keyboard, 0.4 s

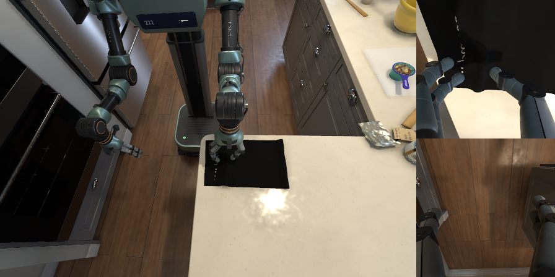R -458 758 345, 0 100 0, 100 0 -6, 126, tips 0 -75 146, 12 74 147, -12 74 147. L 20 620 257, -1 98 -21, 100 0 -4, 44, tips 0 15 145, 12 -53 147, -12 -39 146. Camera 1586, -8 88 47, 100 9 0

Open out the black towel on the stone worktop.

L> f3 i1 z3 index 0 -6 0
